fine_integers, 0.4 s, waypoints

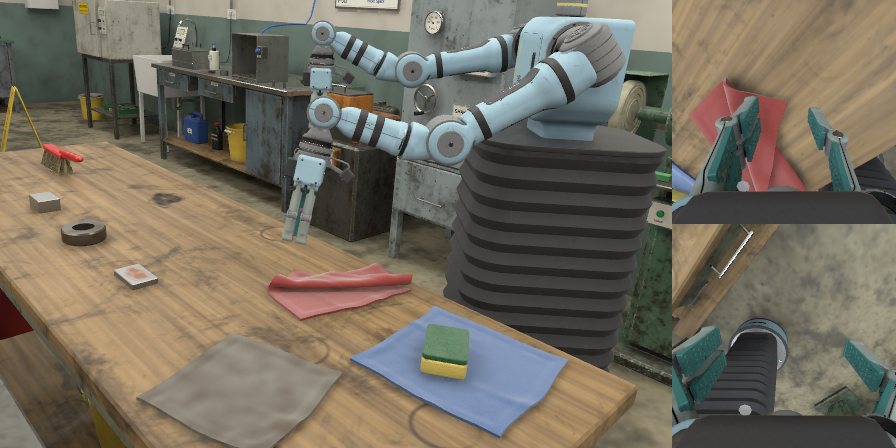R 553 -212 208, 0 0 -100, 0 -100 0, 120. L 559 266 85, 17 19 -97, 0 -98 -19, 53. Camera 462 1321 484, 2 -94 -34, -100 -4 5
55292,-21220,20774,31414,2,-21,11994,55901,26567,8487,-29364,188,-2482,5308

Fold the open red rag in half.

55267,-21188,20795,31409,-6,-19,12000,55359,27869,6210,-29481,183,-2412,5706
